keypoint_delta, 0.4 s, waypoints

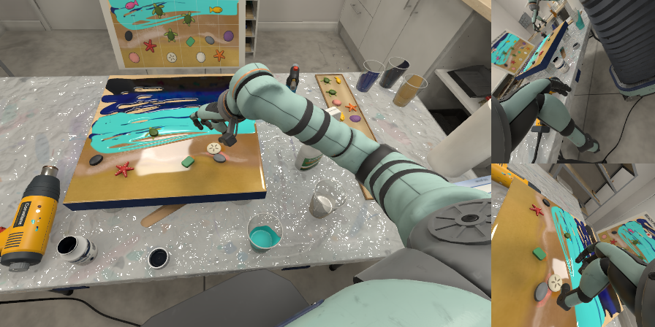R -62 433 371, -2 100 3, -83 -4 56, 30, tips 13 10 91, 13 69 91, 6 36 62. L -563 512 -91, 6 100 -5, -66 0 -75, 81, tips 13 16 100, 18 -95 101, 3 -95 102. Base. Head -25 50. Camera 612, 4 83 56, 100 -5 0

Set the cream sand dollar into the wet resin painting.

R497565515513498507499501477t500500500i500500500m500500500 Lt500500500i500500500 B500500500 E501500
